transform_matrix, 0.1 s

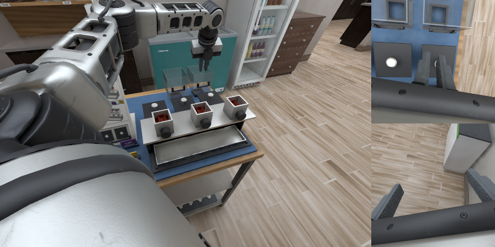R 414 -356 462, 77 -36 -53, -18 -92 36, 110. L 589 437 231, 23 23 -95, 80 -60 5, 13. Base. Head 45 46. Camera 97 57 511, 49 49 -72, 71 -71 0
right matrix: 0.616 -0.180 0.767 0.414 0.180 -0.916 -0.359 -0.356 0.767 0.359 -0.532 0.462; gripper: 0.110
left matrix: 0.553 0.802 0.225 0.589 0.771 -0.595 0.226 0.437 0.315 0.049 -0.948 0.231; gripper: 0.013
base: 0.000 0.000 0.000
head: 0.785 0.802

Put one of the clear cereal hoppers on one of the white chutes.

left matrix: 0.490 0.835 0.251 0.606 0.762 -0.550 0.341 0.484 0.423 0.024 -0.906 0.224
